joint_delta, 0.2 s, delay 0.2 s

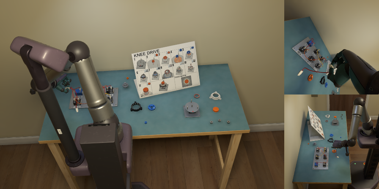R joints -31 27 35 110 110 -76 -90, 393 248 268, 9 -52 -85, 100 3 9, 0, tips 17 35 106, 19 54 109, 7 45 63, -11 43 56, -22 42 51. Torso joints 794. Base. Camera -791 -227 1429, 69 4 -72, -1 -100 -7

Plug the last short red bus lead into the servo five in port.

R423624481520495473688501t501508496i502491493m500500500r500500500l500500500 B500500500
